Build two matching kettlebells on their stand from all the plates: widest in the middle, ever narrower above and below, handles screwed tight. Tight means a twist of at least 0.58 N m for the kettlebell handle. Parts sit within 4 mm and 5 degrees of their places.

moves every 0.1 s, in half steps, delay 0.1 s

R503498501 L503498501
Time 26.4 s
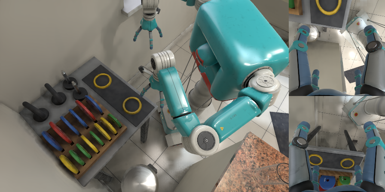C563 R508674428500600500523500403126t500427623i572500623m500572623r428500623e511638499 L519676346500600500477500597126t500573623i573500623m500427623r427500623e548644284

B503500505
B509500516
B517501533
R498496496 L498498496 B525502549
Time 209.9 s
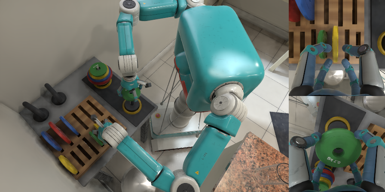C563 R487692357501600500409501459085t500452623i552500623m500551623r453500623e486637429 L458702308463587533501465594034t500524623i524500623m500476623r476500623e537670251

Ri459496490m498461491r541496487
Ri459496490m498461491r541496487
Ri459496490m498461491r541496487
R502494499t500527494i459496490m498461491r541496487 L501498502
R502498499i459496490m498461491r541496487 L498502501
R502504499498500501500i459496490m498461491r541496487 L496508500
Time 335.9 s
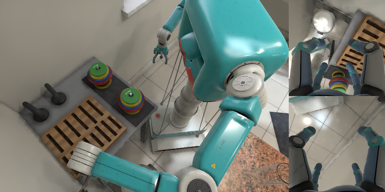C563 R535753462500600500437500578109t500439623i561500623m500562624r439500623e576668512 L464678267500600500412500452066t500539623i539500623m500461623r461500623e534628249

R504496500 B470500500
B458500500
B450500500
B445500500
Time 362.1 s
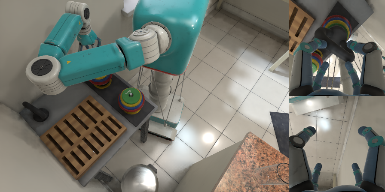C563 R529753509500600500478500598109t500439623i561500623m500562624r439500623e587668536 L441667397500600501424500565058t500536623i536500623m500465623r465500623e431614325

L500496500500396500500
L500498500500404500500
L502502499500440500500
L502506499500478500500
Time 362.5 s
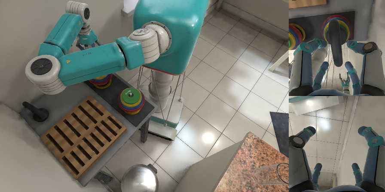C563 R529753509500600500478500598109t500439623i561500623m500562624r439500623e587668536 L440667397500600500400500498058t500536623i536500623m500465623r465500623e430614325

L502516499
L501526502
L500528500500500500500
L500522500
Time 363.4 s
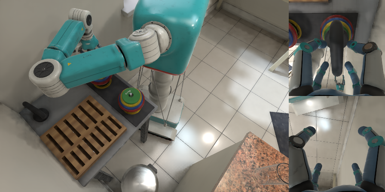C563 R529753509500600500478500598109t500439623i561500623m500562624r439500623e587668536 L440674397500600500400500494057t500536623i536500623m500465623r465500623e431618325

Lt500495500i495500500r504500500
Lt500495500i495500500m500504500r504500500
Lt500495500i495500500m500504500r504500500
Lt500495500i495500500r504500500
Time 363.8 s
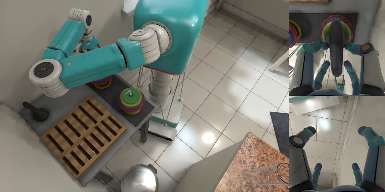C563 R529753509500600500478500598109t500439623i561500623m500562624r439500623e587668536 L440674397500600500400500494046t500529623i530500623m500469623r470500623e431618325

Lt500495500i495500500m500504500r504500500
Lt500495500i495500500m500504500r504500500
Lt500495500i495500500r504500501
Lt500495500i495500500m500504501r504500501
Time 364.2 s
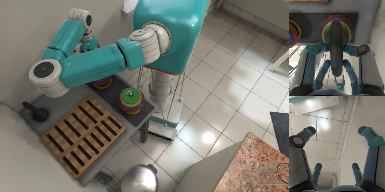C563 R529753509500600500478500598109t500439623i561500623m500562624r439500623e587668536 L440674397500600500400500494036t500523623i525500623m500474623r474500623e431618325

Lt500501500i500500499m500504501r505500500
Li500500499m500504500r506500499
L503496501m500506499r504500499
Lt500493498i491500497m500508497r508500497
Lt500483492i477500489m500521489r521500489
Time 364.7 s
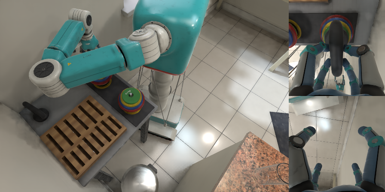C563 R529753509500600500478500598109t500439623i561500623m500562624r439500623e587668536 L440674397500600500400500494033t500524623i525500623m500477624r478500623e431619325

L500496500500502500500t500475486i466500480m500532479r532500479
L500494500500516500500t500476486i466500478m500534477r534500477
L502492499500534500500m500532478
L502490499500554500500m500531479e499488503
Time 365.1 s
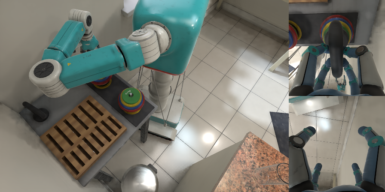C563 R529753509500600500478500598109t500439623i561500623m500562624r439500623e587668536 L440675397500600500400500499024t500518622i520500622m500481622r481500622e431619325

L502490499500570500500
L502488499501576502500
L502488499501578502500
L502488499500578500500
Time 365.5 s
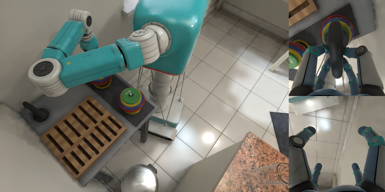C563 R529753509500600500478500598109t500439623i561500623m500562624r439500623e587668537 L440675397500600500410500544022t500517621i519500622m500482621r482500622e430618325

L502488499500578500500
L502488499500578500500
L502488499500578500500
L502486499500578500500e500486500
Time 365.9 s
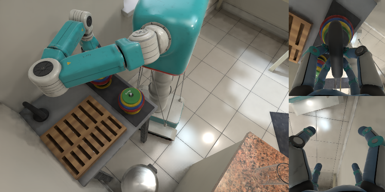C563 R529753509500600500478500598109t500439623i561500623m500562624r439500623e587668537 L441676397500600500449500586021t500517621i518500622m500483621r483500621e430618325

L502486499501578502500i470499479m499528480r529499479
L500486500501578502500
L501486497500578500500
L500486500500578500500
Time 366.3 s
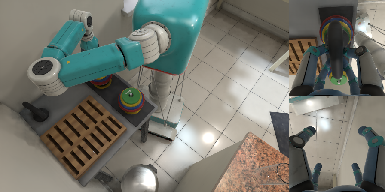C563 R529753509500600500478500598109t500439623i561500623m500562624r439500623e587668536 L441676397500600500505500600020t500517621i518500621m500483621r483500621e430617325

L500486500500578500500
L499486498501578502500
L500486500501574502500
L500486500500560500500
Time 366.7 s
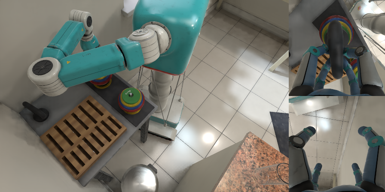C563 R529753509500600500478500598109t500439623i561500623m500562624r439500623e587668536 L441676397500600500560500580020t500517621i518500621m500483621r483500621e430617325

L500486500500546500500
L500486500500526500500
hold
hold
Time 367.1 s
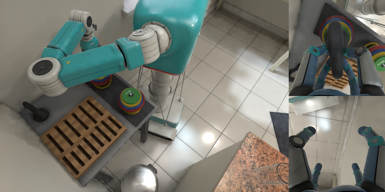C563 R529753509500600500478500598109t500439623i561500623m500562624r439500623e587668536 L441676396500600500583500555019t500516621i518500621m500484621r484500621e430617325

L500486500501516502500e500486500
L500486500501534502500
L500486500499556503500
L500486500500572500500
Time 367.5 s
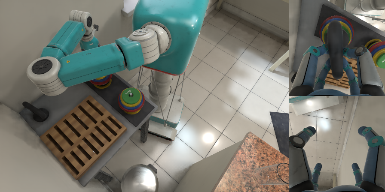C563 R529753509500600500478500598109t500439623i561500623m500562624r439500623e587668536 L441676396500600500590500544019t500516621i518500621m500484621r484500621e430616325

L500486500500578500500
L500486500501580502500
L500486500501580502500
L500486500500580500500
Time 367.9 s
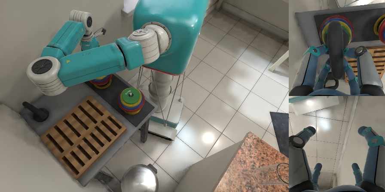C563 R529753509500600500478500598109t500439623i561500623m500562624r439500623e587668536 L440676396500600500599500490018t500516621i517500621m500484621r484500621e430616325

L500486500500580500500
L500486500501580502500
L500486500501580502500e500484504
L500486500498580501500
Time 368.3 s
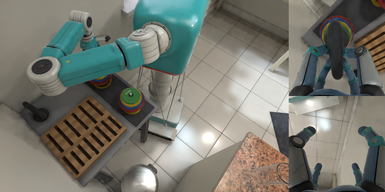C563 R529753509500600500478500598109t500439623i561500623m500562624r439500623e587668536 L440676396500600501577500436018t500515621i517500621m500484621r485500621e430616325

L500486500498580501500m500527481r527500481
L501486502500576500500
L501486502501564502500
L501484502501546502500
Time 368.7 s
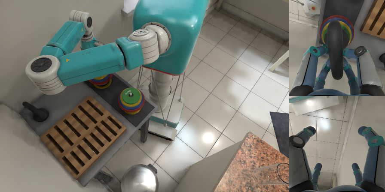C563 R529753509500600500478500598109t500439623i561500623m500562624r439500623e587668537 L440676397500600500528500404017t500515620i517500621m500485620r485500620e430615325

L501484502500526500500t500481488i471500480m500527481r528500480
hold
hold
Lr527500481
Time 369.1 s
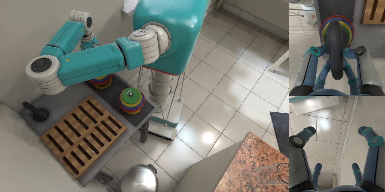C563 R529753509500600500478500598109t500439623i561500623m500562624r439500623e587668537 L440677397500600500506500400016t500514620i516500621m500485620r486500620e430615326

Lt500490494i481500489m500517489r517500489
Lt500507501i502500499m500496500r496500500
Lt500519503i517500502m500481503r480500503
Lt500521503i520500502m500479502r478500502
Lt500517502i519500501m500479501r479500501
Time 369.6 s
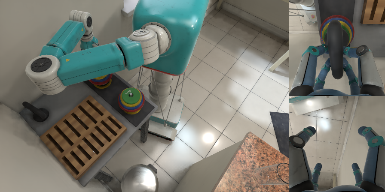C563 R529753509500600500478500598109t500439623i561500623m500562624r439500623e587668537 L440676397500600500506500400029t500522622i521500622m500480622r480500622e430614326

Lt500506500i510500500m500491500r490500500
Li502500500m500498500r498500500
L504498498r502500500
L504486498t500499500i498500500
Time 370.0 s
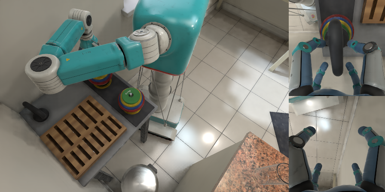C563 R529753509500600500478500598109t500439623i561500623m500562624r439500623e587668537 L439675397500600500506500400061t500537623i538500623m500463623r462500623e430614326

L502470499m500501500
L500458500
L502454499500492500500
L502470499500456500500
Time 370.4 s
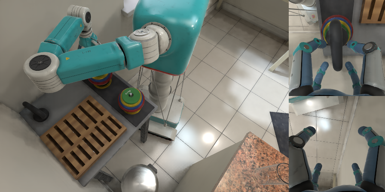C563 R529753509500600500478500598109t500439623i561500623m500562624r439500623e587668537 L440670397500600500506500400059t500536623i536500623m500464623r464500623e430611325

L502488499500418500500e501488502
L500496500500400500500
L500496500500396500500
L502496499500396500500
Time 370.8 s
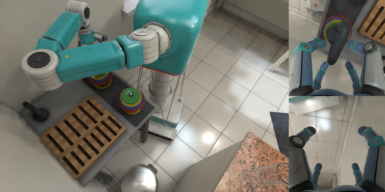C563 R529753509500600500478500598109t500439623i561500623m500562624r439500623e587668537 L440666397500600500554500416058t500536623i536500623m500464623r464500623e431608325

L502498499500394500500
L500498500502396499500e502494499
L500496500502396499500
L502496499500394500500
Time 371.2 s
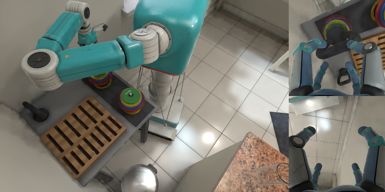C563 R529753509500600500478500598109t500439623i561500623m500562624r439500623e587668537 L440666396500600500598500479058t500536623i536500623m500464623r464500623e431608325

L502496499500396500500
L500496500500396500500
L500496500500396500500
L502498499500396500500e500492500
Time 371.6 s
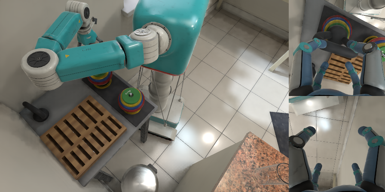C563 R529753509500600500478500598109t500439623i561500623m500562624r439500623e587668537 L440666396500600500584500555058t500536623i536500623m500464623r464500623e431607325

L502498499500396500500
L500496500500394500500
L502496499500396500500
L502496499500396500500
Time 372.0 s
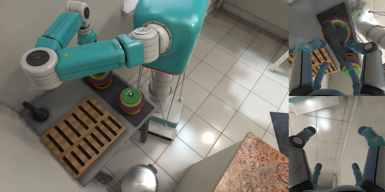C563 R529753509500600500478500598109t500439623i561500623m500562624r439500623e587668536 L441666397500600500520500598058t500536623i536500623m500464623r464500623e431607325

L500496500500396500500e501492502
L500496500500394500500
L500496500500394500500
L503496501500396500500
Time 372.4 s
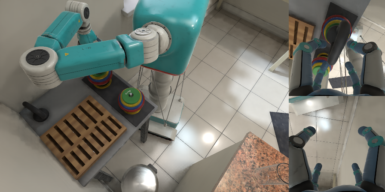C563 R529753509500600500478500598109t500439623i561500623m500562624r439500623e587668536 L441666397500600500446500584058t500536623i536500623m500464623r464500623e431606325

L502496499500396500500
L502496499500396500500
L500498500500402500500e501492502
L500502500500438500500
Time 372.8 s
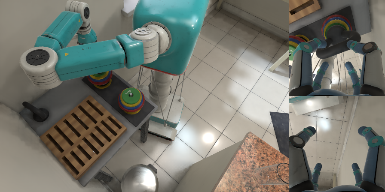C563 R529753509500600500478500598109t500439623i561500623m500562624r439500623e587668536 L440666397500600500402500521058t500536623i536500623m500464623r464500623e431606325

L500506500500478500500
L500518500
L503528501
L503528501
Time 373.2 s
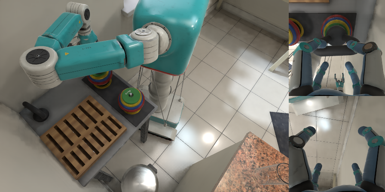C563 R529753509500600500478500598109t500439623i561500623m500562624r439500623e587668537 L440669397500600500400500493058t500536623i536500623m500464623r464500623e431606325

L502522499
L500510500
hold
hold
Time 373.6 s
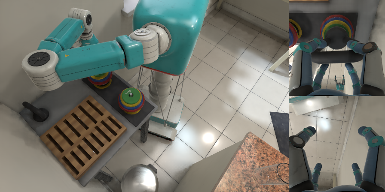C563 R529753509500600500478500598109t500439623i561500623m500562624r439500623e587668537 L440674397500600500400500494058t500536623i536500623m500464623r464500623e430609326

L502496499
Lt500496500i496500500m500504500r504500500
Lt500488500i488500500m500512500r512500500
Lt500495500i496500500m500504500r504500500
Lt500492498i488500497m500511497r512500497
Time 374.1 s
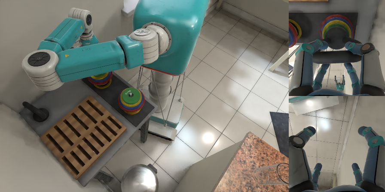C563 R529753509500600500478500598109t500439623i561500623m500562624r439500623e587668537 L440674397500600500400500494045t500529623i530500623m500470623r470500623e430609326

Lt500484493i476500490m500523490r524500490
Lt500475488i466500482m500534482r534500481
Lt500476488i471500483m500532482r529500483
Lt500479489i473500485m500529484r526500485
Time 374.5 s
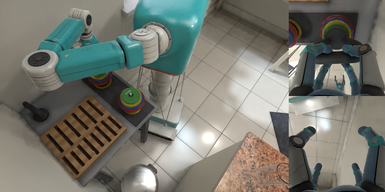C563 R529753509500600500478500598109t500439623i561500623m500562624r439500623e587668537 L440674397500600500400500494033t500523622i521500621m500477621r479500621e430610326

Lt500481490i476500487m500526486r523500487
Lt500483492i478500489m500524488r521500489
Lt500484492i480500490m500522489r520500490
Lt500485493i481500491m500521490r519500491
Lt500486493i482500491r518500491
Lt500486494i482500492m500520491r517500492
L500492500i483500492
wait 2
L500494500500516500500t500487494i484500492m500519491r516500492
L500494500500536500500i484500493r516500493
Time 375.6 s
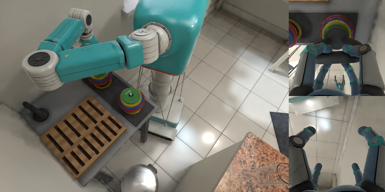C563 R529753509500600500478500598109t500439623i561500623m500562624r439500623e587668537 L440674397500600500400500495034t500524622i522500621m500476622r479500621e430609326

L502494499501556502500m500518492r515500493
L502494499501570502500i485500493
L500494500500578500500
L500494500500580500500e500492504
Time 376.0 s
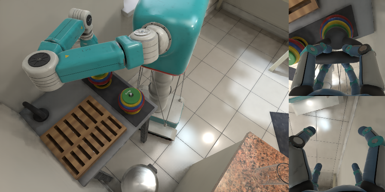C563 R529753509500600500478500598109t500439623i561500623m500562624r439500623e587668537 L441674397500600500408500538034t500524622i522500621m500476622r479500621e430610326

L502494499500578500500
L500494500501578502500
L500494500500578500500
L500494500500580500500
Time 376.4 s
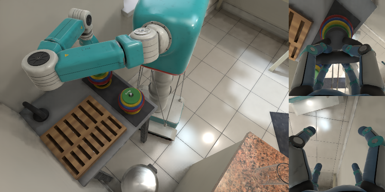C563 R529753509500600500478500598109t500439623i561500623m500562624r439500623e587668536 L441674397500600500444500583034t500524622i522500621m500476622r479500621e430609326

L500494500501580502500
L500494500501578502500
L500494500500578500500
L500494500500580500500e501492502
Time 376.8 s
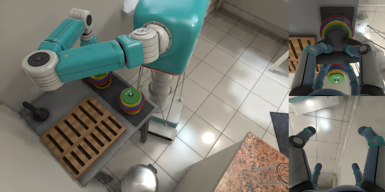C563 R529753509500600500478500598109t500439623i561500623m500562624r439500623e587668536 L441674397500600500500500600034t500524622i522500621m500476622r479500621e430609326

L500494500500580500500
L500494500500576500500
L500494500500562500500
L500494500501544502500
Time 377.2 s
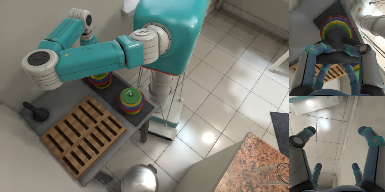C563 R529753509500600500478500598109t500439623i561500623m500562624r439500623e587669537 L441674396500600500554500584034t500524622i522500621m500477622r479500621e430609326

L500494500500524500500
hold
hold
L500494500501528502500
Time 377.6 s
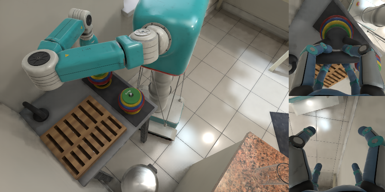C563 R529753509500600500478500598109t500439623i561500623m500562624r439500623e587669537 L441674396500600500566500575034t500524622i522500621m500477622r479500621e430609326

L500494500501554502500
L500494500500564500500e500492500
L500494500500566500500
L500494500500566500500
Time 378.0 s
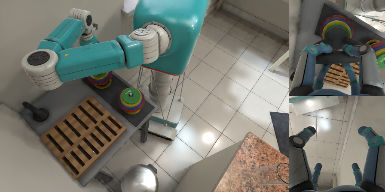C563 R529753509500600500478500598109t500439623i561500623m500562624r439500623e587668537 L440674396500600500589500545034t500524622i522500621m500477622r479500621e430609326

L503494501500564500500
L501494502500564500500
L501494502500566500500t500488495i486501494
L500494500500566500500
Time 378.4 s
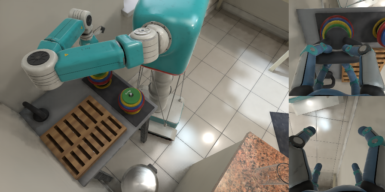C563 R529753509500600500478500598109t500439623i561500623m500562624r439500623e587668536 L440674396500600500600500498034t500524622i522500621m500477622r479500621e430609326

L500494500500562500500
L501494502500538500500
L503494501500514500500
hold
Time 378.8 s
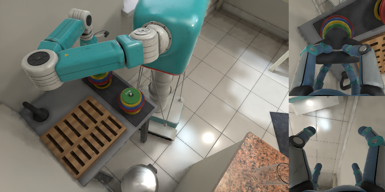C563 R529753509500600500478500598109t500439623i561500623m500562624r439500623e587668536 L440674396500600500593500464034t500524622i522500621m500477622r479500621e430609326

hold
L500494500500532500500e501490502
L501494502500562500500
L503492501500574500500
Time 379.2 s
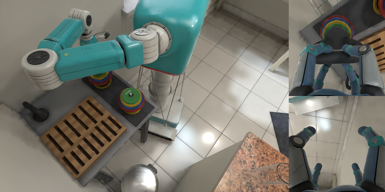C563 R529753509500600500478500598109t500439623i561500623m500562624r439500623e587668537 L440674396500600500586500449034t500524622i522500621m500477622r479500621e430608326

L502494499500576500500
L503494501500576500500i486501494m500517492r514501494
L503494501500576500500
L503494501500576500500
